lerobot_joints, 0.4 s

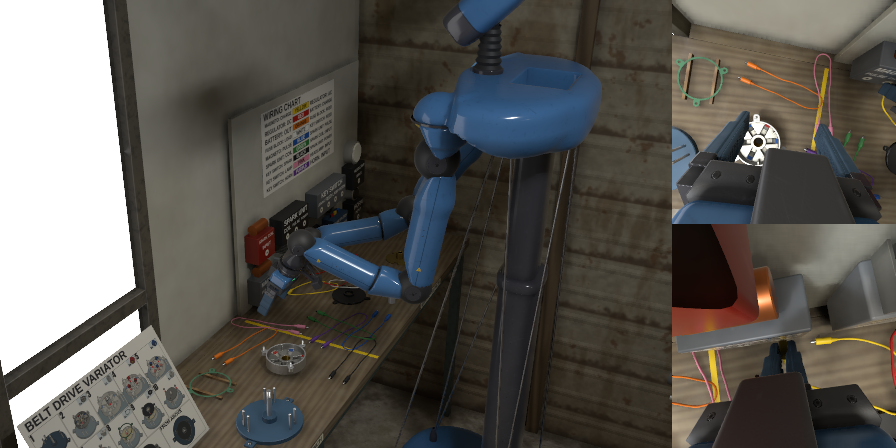R joints -33 29 54 -19 -58 39, 621 69 58, 50 0 -87, 1 -100 0, 11. L joints 18 0 115 8 -91 -16, 500 323 170, 42 0 -91, 0 -100 0, 94. Torso joints 788. Base. Camera -481 1936 1256, 40 -82 -41, -90 -44 1
{"right_j1.pos": -33.4, "right_j2.pos": 28.7, "right_j3.pos": 53.5, "right_j4.pos": -18.8, "right_j5.pos": -58.1, "right_j6.pos": 39.4, "right_grip.pos": 11, "left_j1.pos": 18.2, "left_j2.pos": 0.5, "left_j3.pos": 115.0, "left_j4.pos": 7.7, "left_j5.pos": -91.4, "left_j6.pos": -16.2, "left_grip.pos": 100, "t1.pos": 787.6, "forward.pos": 0.0, "left.pos": 0.0, "turn_left.pos": 0.0}

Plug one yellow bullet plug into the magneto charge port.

{"right_j1.pos": -33.5, "right_j2.pos": 28.6, "right_j3.pos": 53.4, "right_j4.pos": -19.2, "right_j5.pos": -58.3, "right_j6.pos": 39.9, "right_grip.pos": 0, "left_j1.pos": 18.2, "left_j2.pos": 0.5, "left_j3.pos": 115.0, "left_j4.pos": 7.7, "left_j5.pos": -91.5, "left_j6.pos": -16.1, "left_grip.pos": 100, "t1.pos": 787.6, "forward.pos": 0.0, "left.pos": 0.0, "turn_left.pos": 0.0}
